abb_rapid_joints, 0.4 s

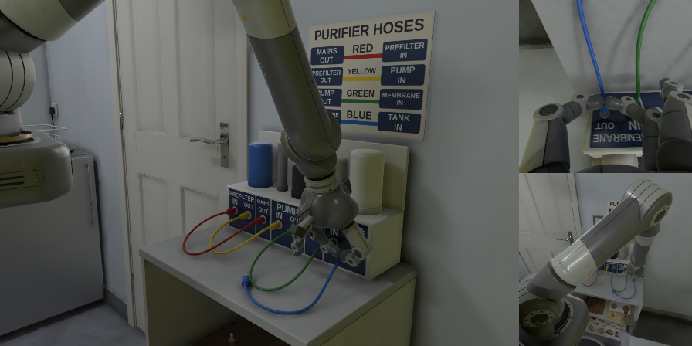R joints 47 50 25 109 -38 8 -93, 626 -204 58, 40 6 -92, -7 100 3, 0, tips 0 -15 159, 30 99 175, 0 8 159, -30 94 176. Torso joints 830. Camera 40 -728 394, 57 79 -21, 81 -59 0
MoveAbsJ [46.8,50.1,25.4,109.1,-37.9,7.6,-93.3], vmax, fine, tool0;
g_MoveTo 0.0;
Set_thumb [0.0,-15.1,159.2];
Set_index [30.3,98.7,175.2];
Set_middle [0.0,8.1,159.4];
Set_ring [-30.3,94.2,175.9];
Set_torso [829.8];

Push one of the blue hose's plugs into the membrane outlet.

MoveAbsJ [46.6,50.4,25.6,108.2,-38.0,8.1,-93.5], vmax, fine, tool0;
Set_thumb [0.0,-6.6,153.8];
Set_index [30.3,98.6,175.2];
Set_middle [0.0,-1.7,154.3];
